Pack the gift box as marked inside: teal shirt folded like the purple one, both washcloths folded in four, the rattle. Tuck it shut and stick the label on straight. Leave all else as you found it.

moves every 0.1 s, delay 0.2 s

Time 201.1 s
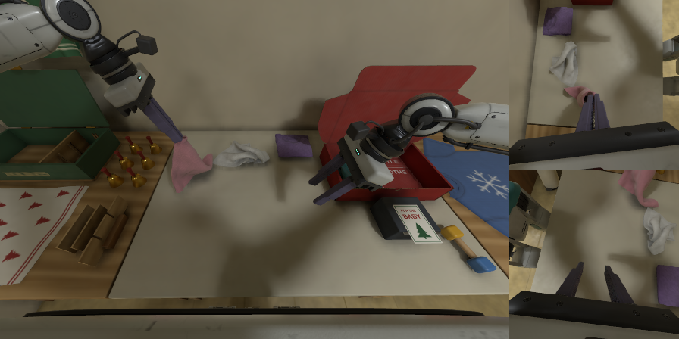C550 R541600314458591501501499600051e627529266 L449574341530595505518500402004e384524279 E500550

L520476481500505495500
L521478480501506495500
L522482480501506495500
L523486480500505495500e500496499
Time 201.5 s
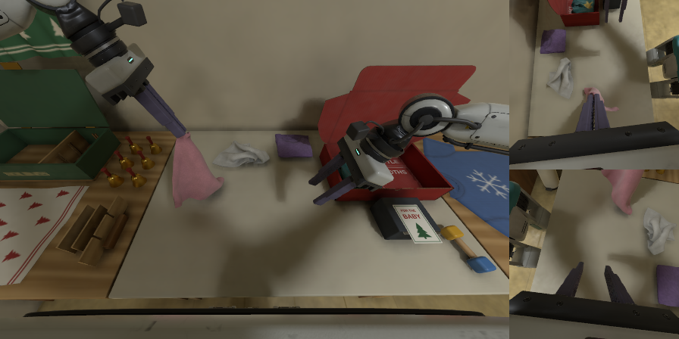C550 R541600314458591501501499600051e627529266 L457564333537593504510500401004e383522278 E500550

L524488481500504495500e501495500
L524491482500504495500e502496501
L523493483499504496500
L518496487499503497500
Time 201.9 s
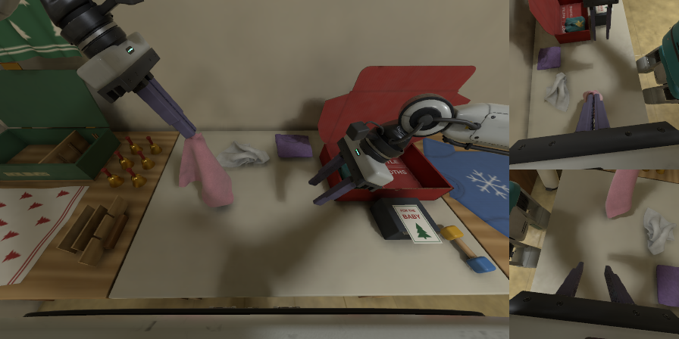C550 R541600314458591501501499600051e627529266 L468559324544590502503500400004e383520277 E500550

L513497490500502498500
L506499494
L502500499500501499500
L500500501
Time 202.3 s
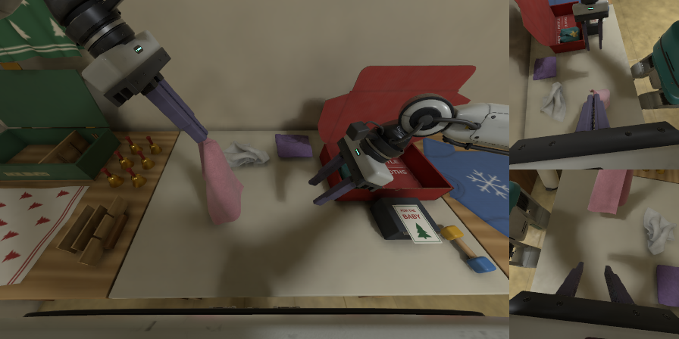C550 R541600314458591501501499600051e627529266 L474557320546589500500500400004e384520278 E500550

hold
hold
hold
hold
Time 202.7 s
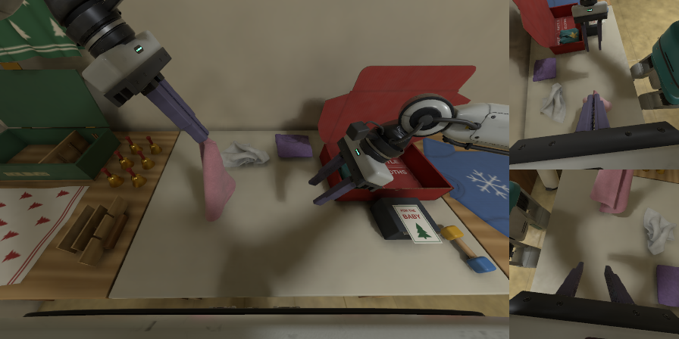C550 R541600314458591501501499600051e627529266 L474557320547588500500500400004e384520278 E500550

hold
hold
hold
hold
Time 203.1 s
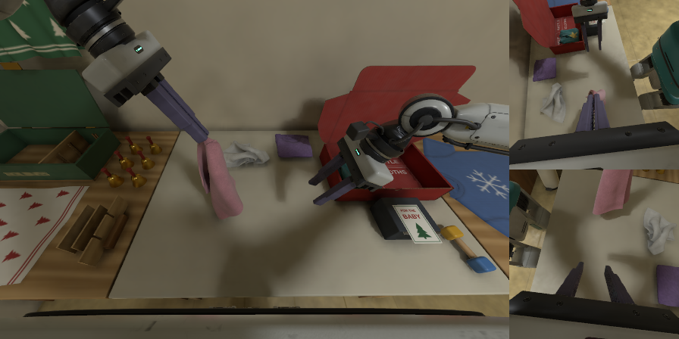C550 R541600314458591501501499600051e627529266 L474557320547588500500500400004e384520278 E500550

hold
hold
hold
hold
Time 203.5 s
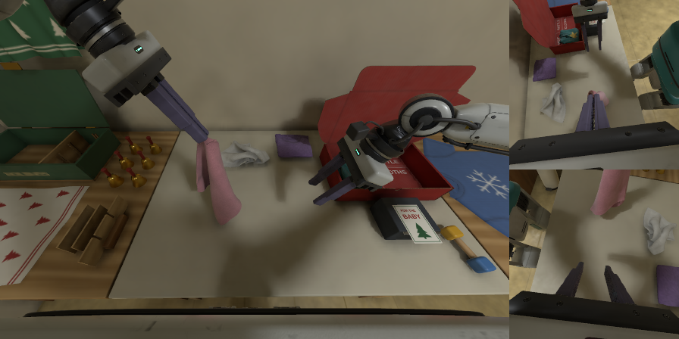C550 R541600314458591501501499600051e627529266 L474557320547588500500500400004e384520278 E500550

hold
hold
hold
hold
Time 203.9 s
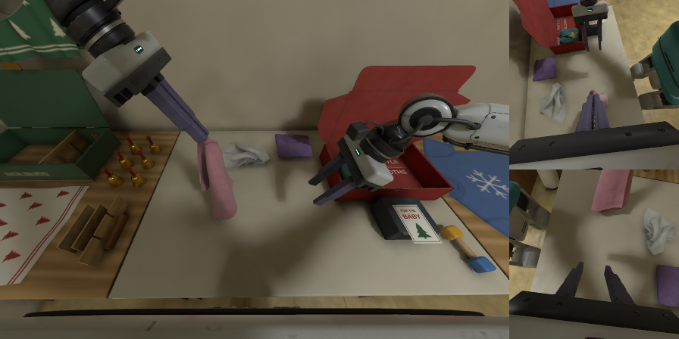C550 R541600314458591501501499600051e627529266 L474557320547588500500500400004e384520278 E500550

hold
hold
hold
hold
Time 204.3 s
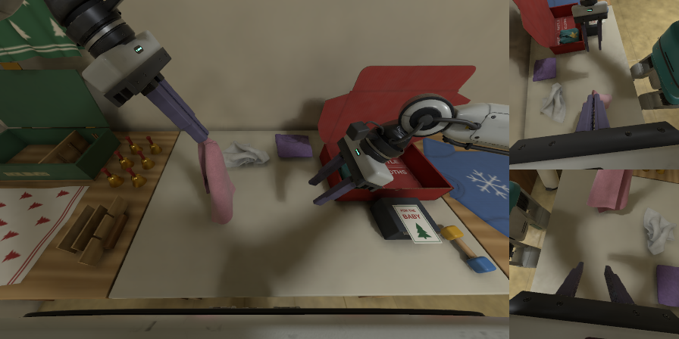C550 R541600314458591501501499600051e627529266 L474557320547588500500500400004e384520278 E500550

hold
hold
hold
hold
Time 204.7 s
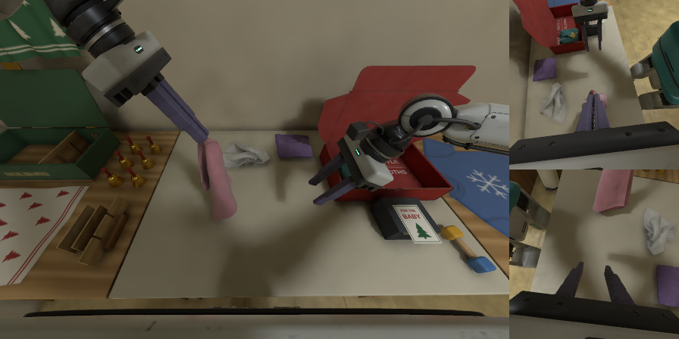C550 R541600314458591501501499600051e627529266 L474557320547588500500500400004e384520278 E500550

hold
hold
hold
hold
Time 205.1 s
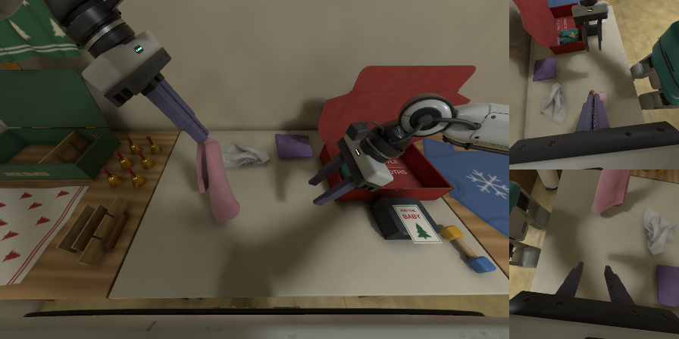C550 R541600314458591501501499600051e627529266 L474557320547588500500500400004e384520278 E500550

hold
hold
hold
hold
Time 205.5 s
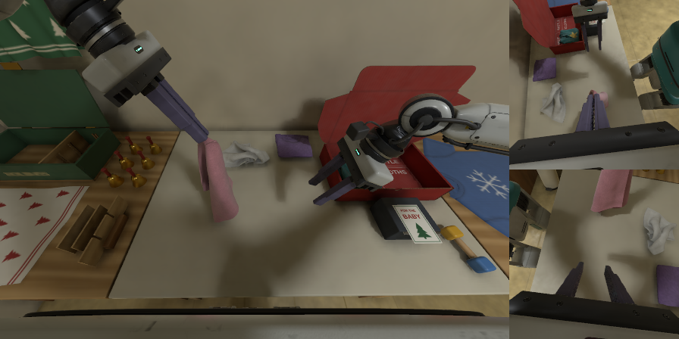C550 R541600314458591501501499600051e627529266 L474557320547588500500500400004e384520278 E500550

hold
hold
hold
hold
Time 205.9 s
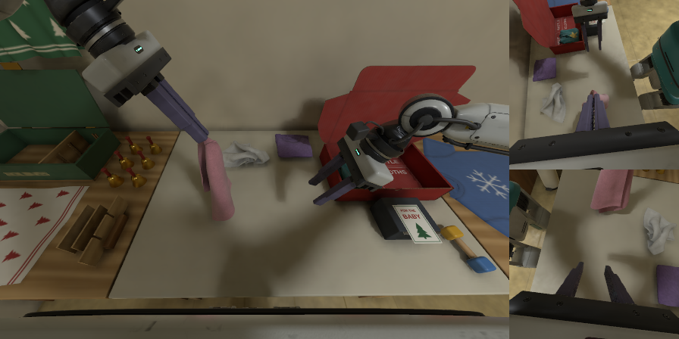C550 R541600314458591501501499600051e627529266 L474557320547588500500500400004e384520278 E500550

hold
hold
hold
hold
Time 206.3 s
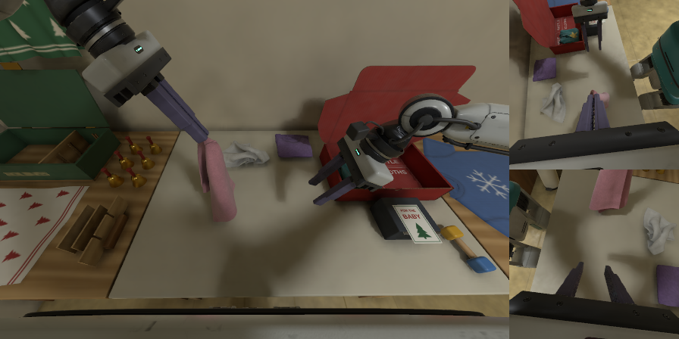C550 R541600314458591501501499600051e627529266 L474557320547588500500500400004e384520278 E500550

hold
hold
hold
hold
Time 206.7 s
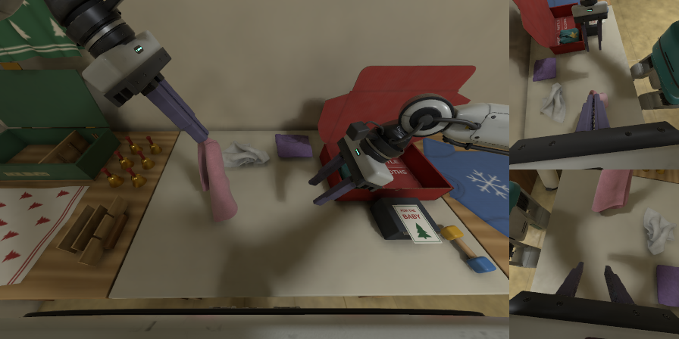C550 R541600314458591501501499600051e627529266 L474557320547588500500500400004e384520278 E500550

hold
hold
hold
hold
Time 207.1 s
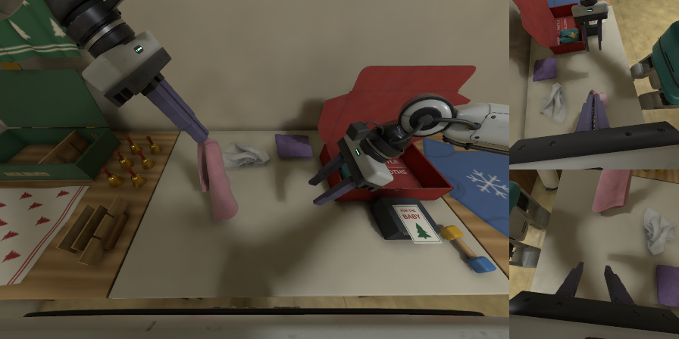C550 R541600314458591501501499600051e627529266 L474557320547588500500500400004e384520278 E500550

hold
hold
hold
hold
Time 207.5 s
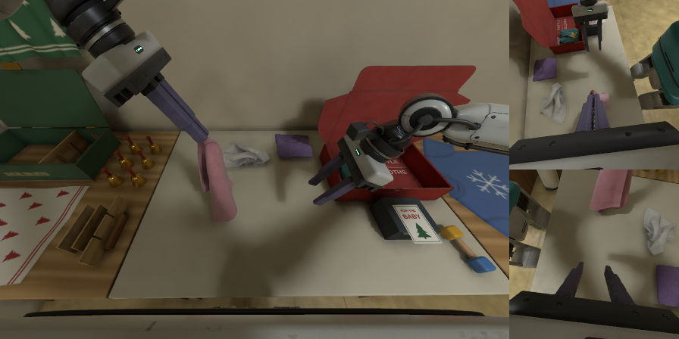C550 R541600314458591501501499600051e627529266 L474557320547588500500500400004e384520278 E500550

hold
hold
R497501501500500503500
R493502502500500505500
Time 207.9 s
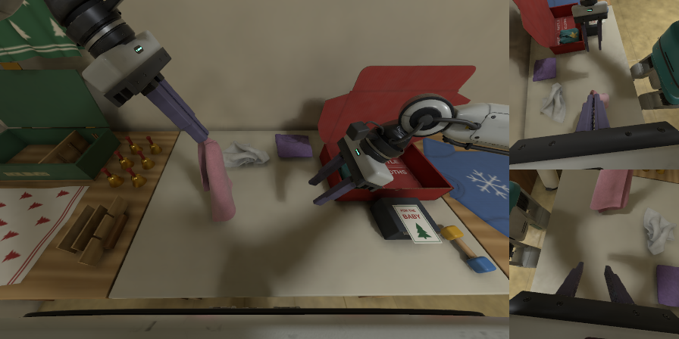C550 R541600314458591501501499600051e627529266 L474557320547588500500500400004e384520278 E500550

R490502502500500508500
R487502502500500510500
R487503503500500511500
R487504504500500511500
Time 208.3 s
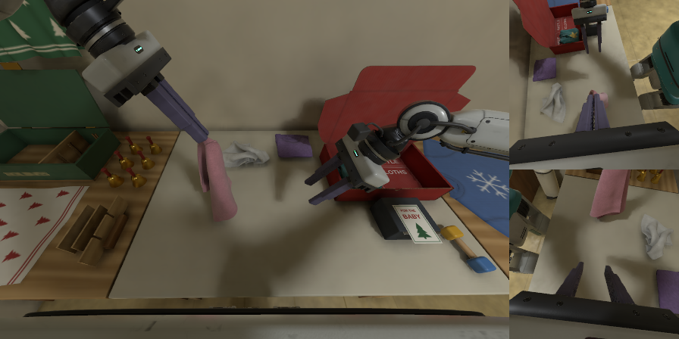C550 R537601315448585501501499600051e628532265 L474557320547588500500500400004e384520278 E500550

R487504504500500511500
R486504503500500511500
R486503503500500511500
R486503503500500511500
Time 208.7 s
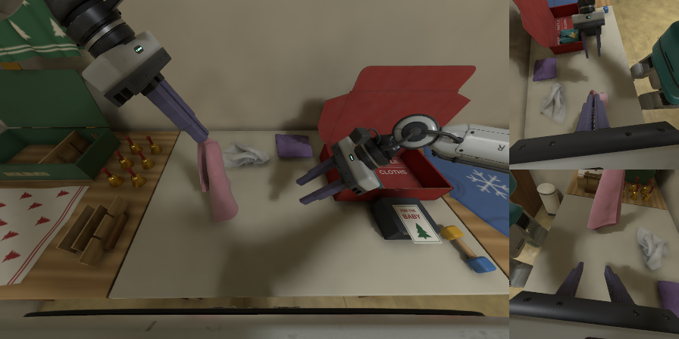C550 R531603316435576501501500600051e628536265 L474557320547588500500500400004e384520278 E500550

R487504504501500512500
R487503504501500512500
R488503503500500511500
R487503502500500511500
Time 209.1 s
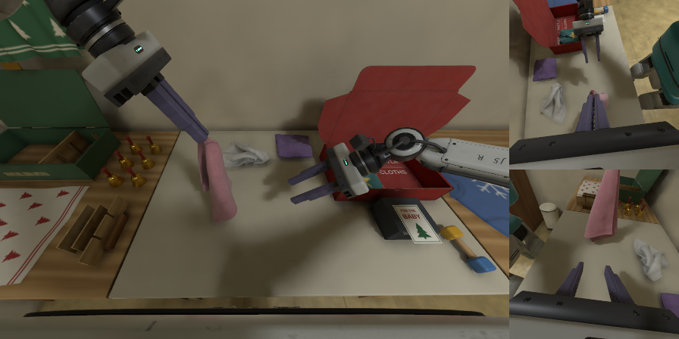C550 R525605318423563501500499600051e627542265 L474557320547588500500500400004e384520278 E500550

R488503502500500510500
R490502502500500509500
R492501502500501507500
R495501502500501505500
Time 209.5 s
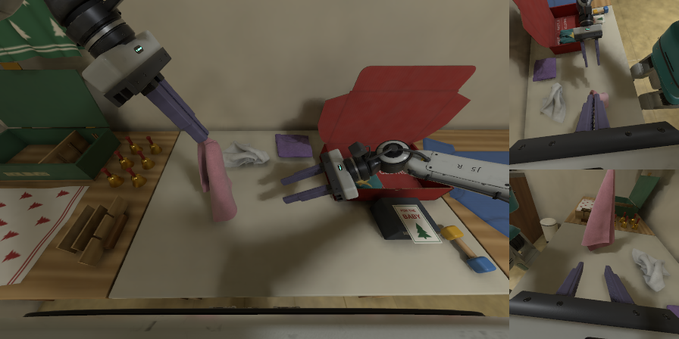C550 R520606319414551500500500600051e626548266 L474557320547588500500500400004e384520278 E500550

R497501501
hold
hold
hold
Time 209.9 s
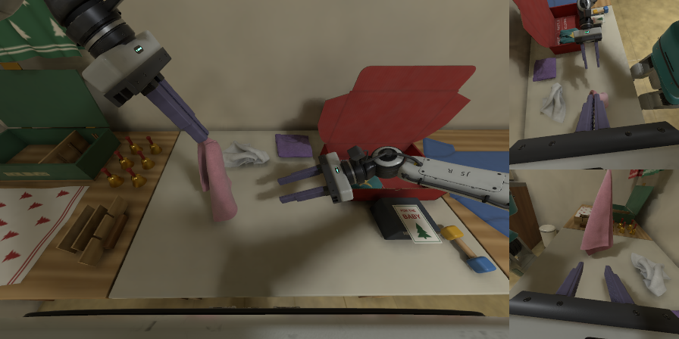C550 R519606319412547501501500600051e626550266 L474557320547588500500500400004e384520278 E500550

L500500500500503500500
L500499499500506501500
L501499499501509501500
L501499499501511501500
L500499500501512501500
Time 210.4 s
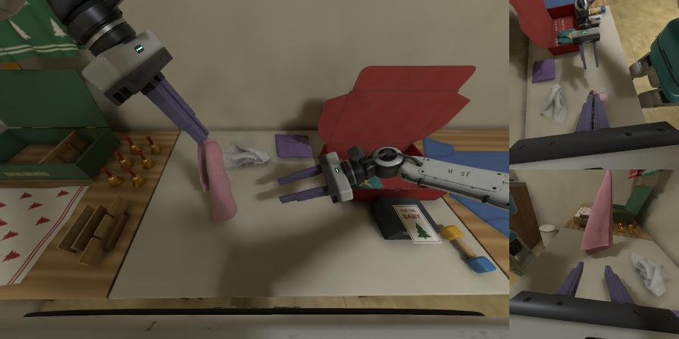C550 R519606319412547501501500600051e626550266 L474557320546589497494500400004e386520280 E500550

L500498500501512502500
L500498500501512502500
L501498500501512501500
L500499500500512501500
